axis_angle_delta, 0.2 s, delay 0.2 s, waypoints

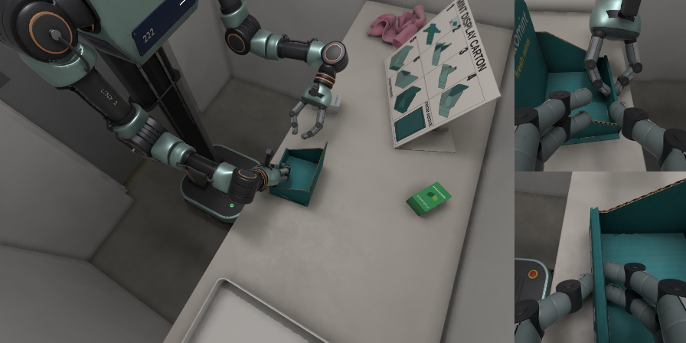R 442 -62 34, 6 69 -72, 99 7 15, 5, tips 0 -12 144, 12 9 144, -12 10 145. L 467 37 127, -5 -84 -53, -100 6 0, 15, tips 0 17 146, 12 -16 147, -12 -16 147. Base. Camera 633 -402 796, -29 35 -89, 87 48 -10

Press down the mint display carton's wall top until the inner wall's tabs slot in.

right position: -0.2 -0.1 -0.4; rotation: 0.06 0.99 -0.15 0.6; gripper: 0.0; thumb: 0.0 1.5 -0.7; index: 0.0 -1.6 -0.8; middle: 0.0 -1.1 -0.5
left position: -2.4 -4.8 -3.8; rotation: -0.09 0.01 1.00 5.0; gripper: 0.0; thumb: 0.0 -0.8 0.0; index: 0.0 0.9 0.0; middle: 0.0 0.7 0.0
base: 0.0 0.0 0.0
